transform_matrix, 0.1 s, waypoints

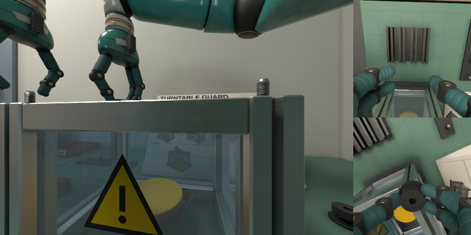R 484 17 212, 0 0 -100, 65 -76 0, 24, tips 0 -21 145, 12 19 146, -12 20 146. L 498 194 237, -1 0 -100, 88 -48 -1, 43, tips 0 31 145, 12 -30 146, -12 -30 146. Base. Head -17 0. Camera 187 -26 173, 96 -30 0, -30 -96 0
right matrix: 0.757 0.653 0.001 0.484 0.653 -0.757 -0.004 0.017 -0.002 0.004 -1.000 0.212; gripper: 0.024; thumb: 0.000 -0.021 0.145; index: 0.012 0.019 0.146; middle: -0.012 0.020 0.146
left matrix: 0.476 0.880 -0.007 0.498 0.880 -0.476 -0.001 0.194 -0.004 -0.006 -1.000 0.237; gripper: 0.043; thumb: 0.000 0.031 0.145; index: 0.012 -0.030 0.146; middle: -0.012 -0.030 0.146
base: 0.000 0.000 0.000
head: -0.300 0.000

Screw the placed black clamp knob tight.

right matrix: 0.995 0.099 0.007 0.485 0.099 -0.995 -0.001 0.016 0.007 0.001 -1.000 0.212; gripper: 0.009; thumb: 0.000 -0.011 0.142; index: 0.012 0.011 0.143; middle: -0.012 0.014 0.144
left matrix: 0.481 0.876 -0.010 0.498 0.876 -0.482 -0.002 0.194 -0.007 -0.008 -1.000 0.236; index: 0.012 -0.029 0.146; middle: -0.012 -0.029 0.146
base: -0.001 0.000 0.001
head: -0.297 0.000
